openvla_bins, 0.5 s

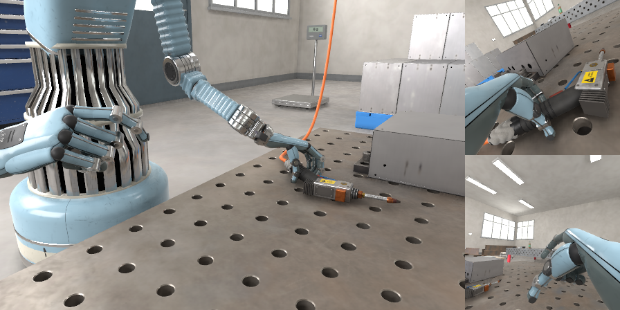R -173 -7 512, 59 40 70, 79 -47 -40, 45, tips 17 42 127, 17 137 128, 7 69 81, -9 63 71, -20 60 62. L 211 61 995, 13 99 12, -95 15 -27, 56, tips 16 -54 128, 25 -125 127, 6 -126 127, -11 -126 122, -28 -129 106. Camera 378, -1 -95 -30

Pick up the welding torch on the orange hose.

128 128 128 128 128 128 105 128 128 128 128 128 128 128 128 128 128 128 128 128 128 128 128 128 128 128 128 129 77 128 118 127 128 137 128 128 137 128 128 137 128 128 137 128
